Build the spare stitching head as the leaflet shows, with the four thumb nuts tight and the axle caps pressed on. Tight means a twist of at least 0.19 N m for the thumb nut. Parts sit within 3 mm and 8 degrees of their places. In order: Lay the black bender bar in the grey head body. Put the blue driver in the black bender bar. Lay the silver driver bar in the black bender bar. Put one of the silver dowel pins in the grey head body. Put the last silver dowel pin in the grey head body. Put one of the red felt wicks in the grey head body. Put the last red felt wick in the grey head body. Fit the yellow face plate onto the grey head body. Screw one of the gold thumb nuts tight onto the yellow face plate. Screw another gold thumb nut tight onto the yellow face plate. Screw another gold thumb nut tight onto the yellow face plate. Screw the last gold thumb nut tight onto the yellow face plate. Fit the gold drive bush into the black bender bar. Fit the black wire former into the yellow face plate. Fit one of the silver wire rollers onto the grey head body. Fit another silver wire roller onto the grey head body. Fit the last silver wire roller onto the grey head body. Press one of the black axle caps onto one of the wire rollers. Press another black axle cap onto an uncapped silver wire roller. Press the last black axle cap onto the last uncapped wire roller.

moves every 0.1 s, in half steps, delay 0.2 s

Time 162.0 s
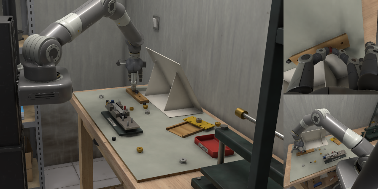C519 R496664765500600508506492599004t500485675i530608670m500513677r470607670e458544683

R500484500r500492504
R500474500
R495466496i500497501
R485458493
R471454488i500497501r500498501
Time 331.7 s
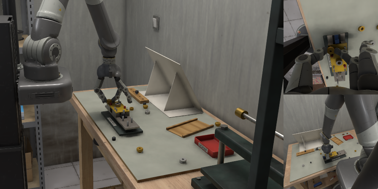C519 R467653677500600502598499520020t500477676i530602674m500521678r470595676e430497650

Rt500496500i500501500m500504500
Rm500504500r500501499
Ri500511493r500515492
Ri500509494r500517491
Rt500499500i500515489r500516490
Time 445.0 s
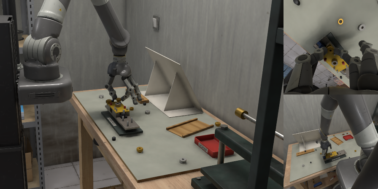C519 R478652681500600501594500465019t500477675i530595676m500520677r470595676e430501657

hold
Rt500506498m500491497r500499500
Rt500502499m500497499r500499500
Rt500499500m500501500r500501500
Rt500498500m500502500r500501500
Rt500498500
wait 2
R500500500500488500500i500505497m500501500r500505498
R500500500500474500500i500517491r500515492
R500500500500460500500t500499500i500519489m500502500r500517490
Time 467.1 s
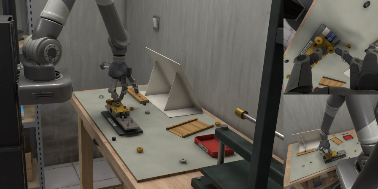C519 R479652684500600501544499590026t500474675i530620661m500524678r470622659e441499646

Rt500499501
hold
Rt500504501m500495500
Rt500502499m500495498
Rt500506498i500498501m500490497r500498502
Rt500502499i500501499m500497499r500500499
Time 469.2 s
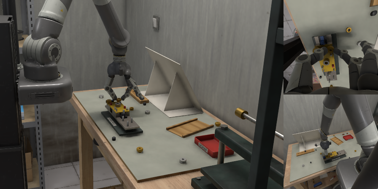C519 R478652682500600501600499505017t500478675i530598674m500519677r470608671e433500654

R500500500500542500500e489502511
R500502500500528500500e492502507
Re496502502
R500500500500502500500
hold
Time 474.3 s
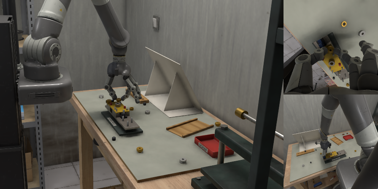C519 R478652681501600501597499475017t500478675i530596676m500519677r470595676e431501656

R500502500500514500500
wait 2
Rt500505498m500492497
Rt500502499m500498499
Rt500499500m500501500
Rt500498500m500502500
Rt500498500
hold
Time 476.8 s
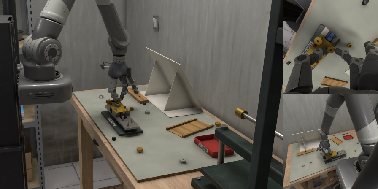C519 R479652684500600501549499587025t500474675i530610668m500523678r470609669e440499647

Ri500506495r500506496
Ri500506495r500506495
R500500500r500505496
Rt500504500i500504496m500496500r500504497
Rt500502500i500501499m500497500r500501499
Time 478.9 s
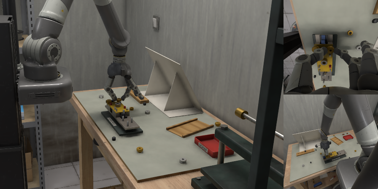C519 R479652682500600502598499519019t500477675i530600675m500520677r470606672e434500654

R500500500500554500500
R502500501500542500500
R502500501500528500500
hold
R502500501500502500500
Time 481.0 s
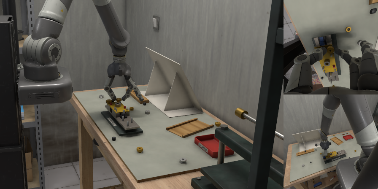C519 R479652682500600502596499529024t500475675i530599675m500522678r470605672e436500652

R500500500500428500500
R500500500500434500500
R500498500500444500500i500511493r500507494
R500498500500460500500t500499500i500512492
R500500500500474500500i500512491r500509492
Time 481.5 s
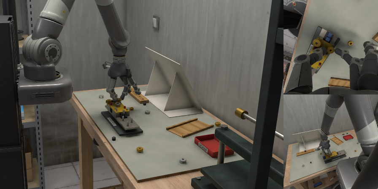C519 R479652683499600501556499583025t500475675i530608669m500523678r470613667e440500647

R500500500500488500500i500509493m500501500r500510491
R500500500i500506495r500509493
R500500500500500500500r500508494
Ri500501499r500507494
Rt500504500i500501499m500496500
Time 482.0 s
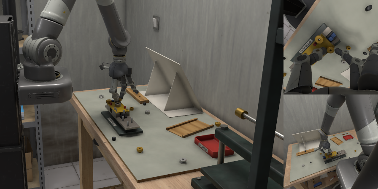C519 R479652684499600501541499591026t500474675i530623658m500524678r470618663e441500646

Rt500502500i500499500m500497499r500501499
Rt500505499i500496503m500492498r500497502
Rt500501500i500501499m500499500r500500499
Rt500504499i500499501m500494499r500499501
Rt500507497i500494505m500489496r500494505
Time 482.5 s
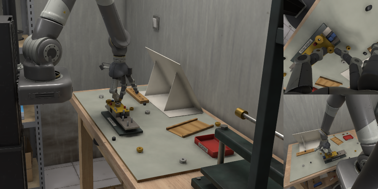C519 R479652684499600501541499591021t500476675i530622659m500521677r470622659e441500647

R500500500500502500500t500509497m500486495
R500500500500512500500t500509497i500492506r500492506
R501500498500526500500i500492506r500492506
R500500500500540500500i500492505r500492505
R500500500500552500500i500492505r500492505
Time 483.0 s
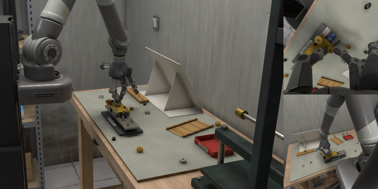C519 R480652684499600501547499588019t500477675i530615665m500520677r470615665e441500647

R500500500500564500500i500492505r500492505
R500500500500572500500i500492505r500492505
R500500500500574500500i500492505r500492505
R500500500500572500500i500492504r500493503e478502521
R500500500500572500500e477502523
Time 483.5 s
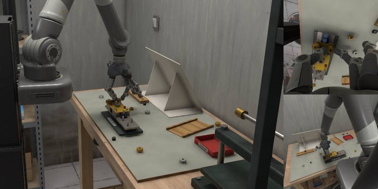C519 R479652682500600501592499540019t500477675i530601673m500520677r470601674e436500651

R500500500500572500500
R500500500500564500500i500498501r500498501
R500500500500554500500
R500500500500542500500
R500500500500528500500
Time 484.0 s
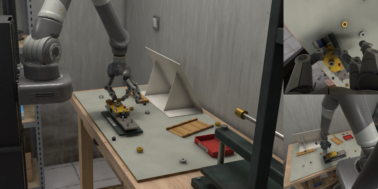C519 R478652681500600501597500477019t500478675i530595676m500520677r470595676e431501656

hold
R500500500500502500500
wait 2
Rt500506498m500491497
Rt500502499m500497499
R500500500500498500500t500499500m500501500
R500500500500488500500t500498500m500501500
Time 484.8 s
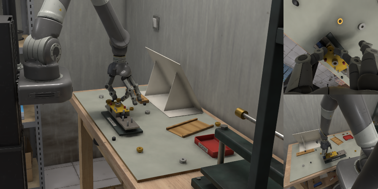C519 R478652681500600501593500465019t500477675i530595676m500520677r470595676e431501657

R500500500500474500500t500499500
R500500500501460498500
R500500500501448498500
R500500500500436500500
R500500500500430500500
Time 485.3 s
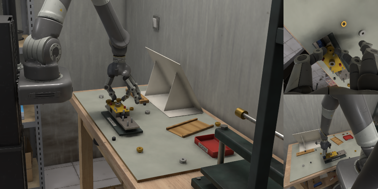C519 R478652682501600502600499494023t500476675i530595676m500522677r470595676e433500654

R501500498500428500500
R500500497498426499500
R500500500500426500500
R500500500500430500500
R500500500500436500500
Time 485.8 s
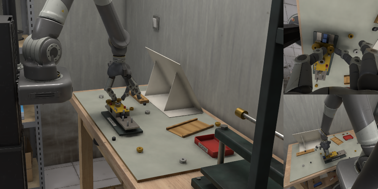C519 R479652683500600501583499555023t500476675i530595676m500522677r470595676e437500651

R500500500500446500500
R500500500500460500500
R500500500500472500500
hold
R500500500500498500500
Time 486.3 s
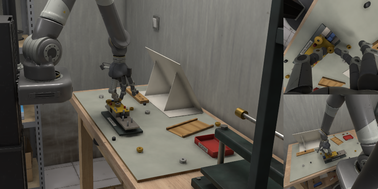C519 R479652684500600501543499590023t500475675i530595676m500522677r470595676e441500647

hold
hold
Ri500529481m500498500r500529481
Rt500504499i500526484m500493498r500526484
Rt500507498i500511493m500488496r500511493
Rt500508497i500493505m500487495r500492505
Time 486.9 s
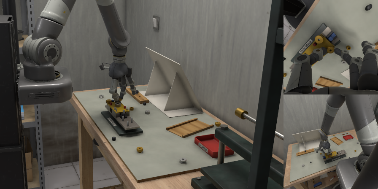C519 R479652684500600501542499591022t500476675i530610668m500522678r470610668e441500647

R498500499500502500500t500508498i500492506m500487496r500492506
R498500499500512500500i500492505r500492505
R498500499500524500500i500492505r500492505
R500500500500540500500i500492505r500492505
R500500500500554500500i500492504r500492505
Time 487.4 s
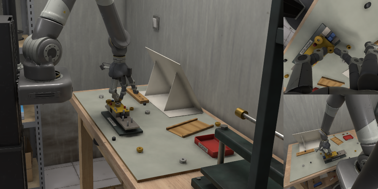C519 R479652684500600501550499586019t500477675i530607670m500520677r470606670e440500647

R498500499500564500500r500492504
R498500499500570500500
R500500500500572500500i500495502m500487495
R500500500500572500500e480504522
R500500500500574500500e478504521
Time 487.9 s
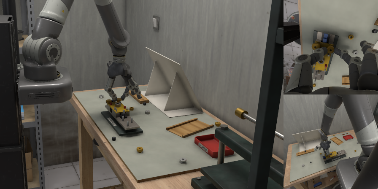C519 R479652682500600501588499547019t500477675i530598675m500520678r470596676e437500650

R499500502500572500500e481504518
R500500500500564500500e485504516
R500500500500554500500e486502514
R500500500500540500500e489502511
R500500500500526500500
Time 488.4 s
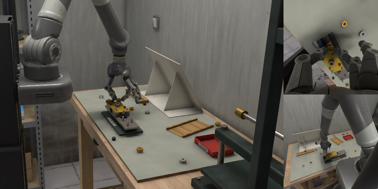C519 R478652681501600501597500476019t500477675i530595676m500520677r470596676e431501656

R502500501500514500500
hold
hold
R500500500t500506498m500491497r500499500
Rt500502499m500497499
Rt500499500m500501500r500501500
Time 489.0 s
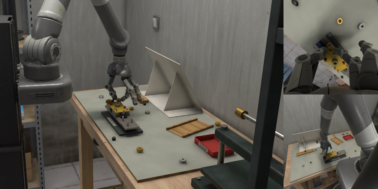C519 R478652681501600501593500464020t500477675i530595676m500520677r470595676e430501657

Rt500498500m500502500r500501500
R500500500501496498500m500501500
R500500500501488498500
R500500500500476500500
R500500500500460500500
R500500500500448500500
R498500499500436500500
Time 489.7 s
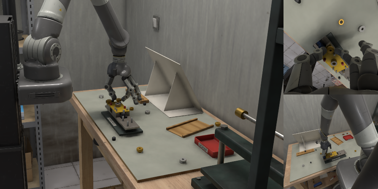C519 R478652681501600501598499478024t500475675i530595676m500522678r470596676e432501656

R501500498500428500500
R501500498500428500500
R500500500500428500500
R500500500500426500500
R500500500500428500500i500504498r500503498
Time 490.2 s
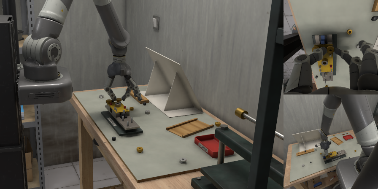C519 R479652682501600502593499536024t500475675i530595676m500522678r470596676e436500652

R500500500500436500500
R500500500500446500500
R500498500500460500500
R500498500500472500500r500501500
hold
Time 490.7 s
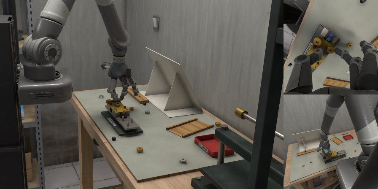C519 R479652684500600502549499587024t500475675i530598674m500522678r470599674e441500647

R500500500500498500500
hold
hold
Rt500503500i500527482m500498500r500525483
Rt500502500i500525483m500496499r500524484
Rt500505498i500513491m500491497r500512491
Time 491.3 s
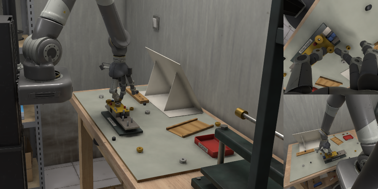C519 R480652684500600502542499591024t500475675i530599674m500522678r470601674e441500646

Rt500508497i500494505m500486495r500497502
R498500499500502500500i500492506r500492506
R498500499500512500500t500508498i500492506r500492506
R498500499500524500500i500492505r500492505
R498500499500540500500i500492505r500492505
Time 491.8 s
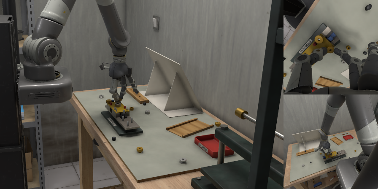C519 R480652684500600502542499591019t500477675i530614665m500519677r470616664e441500647

R500500500499554502500i500492505m500487496r500492505
R500500500499564502500i500492505r500492505
R500500500500570500500i500491504r500492505
R498500499500572500500e478502521
R498502499500572500500t500508497i500495502
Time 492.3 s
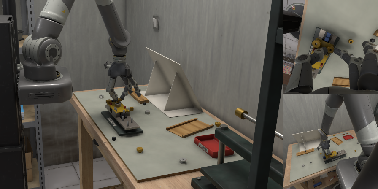C519 R480652683500600501576500565018t500477675i530603672m500519677r470604672e438500649

R499502502500574500500
R499500502500572500500
R500502500500564500500
R500502500500554500500
R500500500500540500500
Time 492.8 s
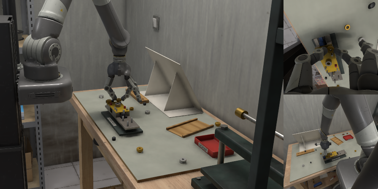C519 R478652681500600501600500499018t500478675i530595676m500519677r470598675e433500654

R500502500500526500500
R500502500500514500500
hold
hold
Rt500505499m500491497
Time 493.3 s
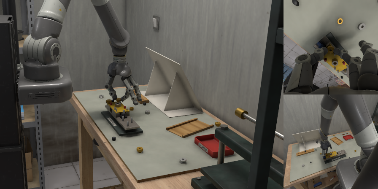C519 R478652681500600501593500464018t500478675i530595676m500519677r470598675e431501657

Rt500501499m500497499
Rt500499500m500501500
Rt500498500m500502500
R500500500500496500500
R500500500500486500500
R500500500500474500500
R500500500501460498500
R502500501501448498500
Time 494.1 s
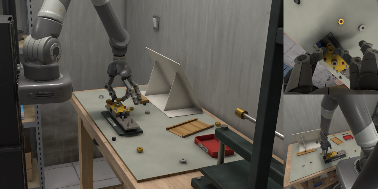C519 R478652681500600501597500474023t500476675i530595676m500522678r470598675e431501656

R500500500500436500500
R501500498500428500500
R501500498500426500500
R498500499500426500500
R500500500500428500500
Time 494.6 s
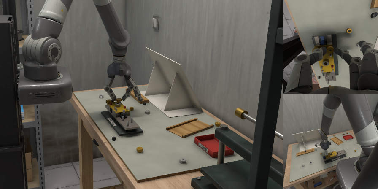C519 R479652682500600502596499529023t500475675i530595676m500522678r470598675e435500653

R500500500500430500500t500501500
R500500500500436500500
R500500500500444500500
R500500500500458500500
R500500500500474500500m500499500
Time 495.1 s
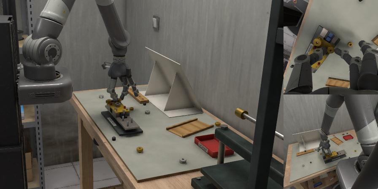C519 R479652684499600502552499585023t500476675i530595676m500522678r470598675e441500647

R500500500500488500500
hold
hold
Rt500499501i500530481m500498501r500527481
Rt500502500i500528482m500495499r500525483
Rt500506498i500514491m500490496r500513491
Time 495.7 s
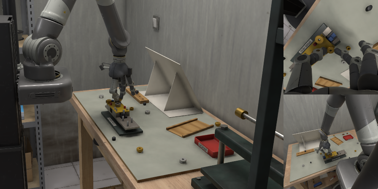C519 R479652684499600501541499591022t500476675i530596675m500522678r470599675e441500647

Rt500509497i500495504m500486494r500496503
R500500497500502500500i500492506r500492506
R500498497500512500500t500508498i500492506r500492506
R500498500500524500500i500492505r500492505
R500498500500540500500i500492505r500492505
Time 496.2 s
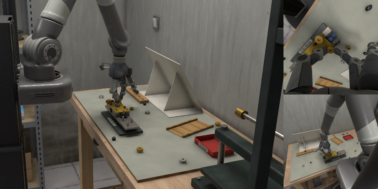C519 R479652684499600501543499590019t500477675i530613667m500520677r470614666e441500647

R500500500500554500500i500492505r500493505
R498500499500564500500t500508497i500493504m500487495r500492504
R500498500500572500500i500495503m500487496r500496502e477502520
R500500500500574500500r500500499
R500500500500574500500i500497501r500497501
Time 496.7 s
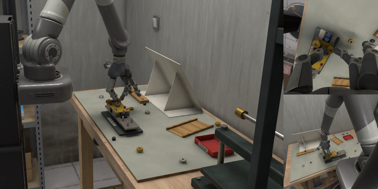C519 R479652683500600502580499559018t500478675i530602674m500519677r470601674e437500651

R500500500500574500500
R500500500500572500500r500494503
R500500500500564500500i500497501r500495502
R500500500500554500500
R500500500500540500500
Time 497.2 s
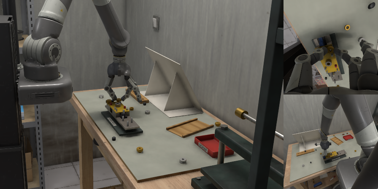C519 R478652681500600501600500492018t500478675i530598675m500519678r470597675e432501655

R500500500500526500500
R500500500500514500500
hold
hold
Rt500506498m500491497
